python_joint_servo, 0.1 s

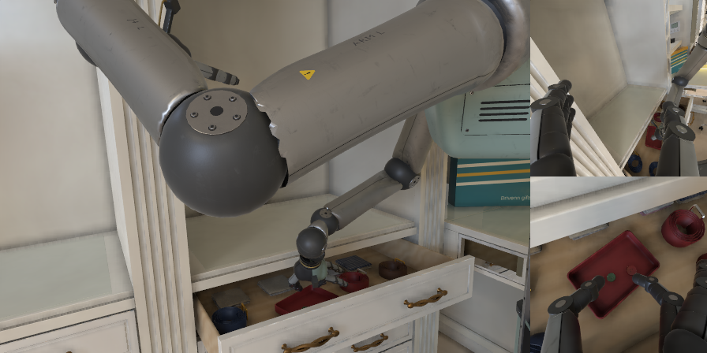R joints 13 30 -54 89 -26 -94 -131, 414 -271 91, 16 -56 -81, -90 -42 11, 39, tips 0 -29 145, 23 102 129, 0 28 147, -23 102 129. L joints 56 42 -28 98 -63 38 129, 549 57 703, -4 -100 -8, -93 7 -37, 126, tips 0 76 145, 23 -74 147, 0 -74 147, -23 -74 147. Torso joints 934. Camera 190 712 627, 33 -92 -19, -94 -33 -4
right.servo_j([0.226, 0.520, -0.940, 1.559, -0.458, -1.641, -2.293])
right.gripper.move(0.039)
right.move_thumb(0.000, -0.029, 0.145)
right.move_index(0.023, 0.102, 0.129)
right.move_middle(0.000, 0.028, 0.147)
right.move_ring(-0.023, 0.102, 0.129)
left.servo_j([0.975, 0.727, -0.489, 1.714, -1.096, 0.655, 2.250])
left.gripper.move(0.126)
left.move_thumb(0.000, 0.076, 0.145)
left.move_index(0.023, -0.074, 0.147)
left.move_middle(0.000, -0.074, 0.147)
left.move_ring(-0.023, -0.074, 0.147)
torso.move(0.934)

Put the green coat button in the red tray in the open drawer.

right.servo_j([0.159, 0.569, -0.856, 1.762, -0.424, -1.747, -2.419])
right.gripper.move(0.060)
right.move_thumb(0.000, -0.041, 0.145)
right.move_middle(0.000, 0.039, 0.147)
left.servo_j([0.975, 0.727, -0.490, 1.713, -1.095, 0.655, 2.249])
